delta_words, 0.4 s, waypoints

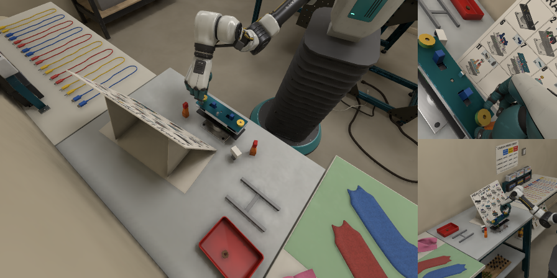R -10 521 471, 2 100 2, -31 3 -95, 17, tips 13 23 124, 16 68 125, 7 43 70, -9 40 62, -21 39 56. Base. Camera 630, 2 87 50, 100 -2 0

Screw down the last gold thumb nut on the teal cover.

R up 1 tipnear 2 ccw 37 tipright 1 close 7t502505499i500497500m500500505r499501504l500500504 B500500500
